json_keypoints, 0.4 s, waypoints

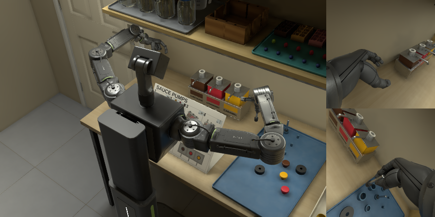R 490 -296 204, 0 -1 -100, 94 35 0, 0, tips 12 33 105, 20 47 106, 5 41 105, -8 36 48, -18 34 44. L 580 358 243, -16 -62 -77, -97 26 0, 49, tips 13 -8 104, 20 -70 106, 5 -70 106, -8 -34 55, -18 -33 50. Base. Camera -767 -805 1391, 56 50 -66, 62 -78 -6
{"right": {"points": [490.2, -295.3, 323.7, 480.7, -299.6, 203.8, 499.4, -292.6, 203.7], "thumb": [12.3, 32.7, 104.7], "index": [20.3, 46.7, 105.9], "middle": [5.3, 40.7, 105.3], "ring": [-8.1, 35.6, 48.3], "little": [-17.9, 34.0, 43.8]}, "left": {"points": [599.9, 432.4, 335.1, 547.1, 366.5, 243.1, 613.8, 348.9, 243.4], "thumb": [12.6, -8.4, 104.5], "index": [20.3, -69.7, 105.7], "middle": [5.3, -70.2, 105.5], "ring": [-8.2, -33.9, 55.5], "little": [-17.8, -32.6, 49.9]}, "base": [0.0, 0.0, 0.000]}

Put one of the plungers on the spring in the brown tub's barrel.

{"right": {"points": [520.5, -211.6, 355.2, 511.5, -216.9, 235.3, 529.2, -207.7, 235.2], "thumb": [14.8, 39.9, 102.1], "index": [18.5, 40.0, 103.2], "middle": [5.3, 40.7, 104.3], "ring": [-8.2, 35.3, 48.6], "little": [-17.8, 34.5, 43.7]}, "left": {"points": [599.7, 432.5, 335.2, 547.0, 366.6, 243.2, 613.6, 349.0, 243.4], "thumb": [12.9, -7.7, 104.5], "index": [20.3, -69.5, 105.7], "middle": [5.2, -70.3, 105.5], "little": [-17.5, -32.5, 49.8]}, "base": [-0.1, 0.0, 0.000]}
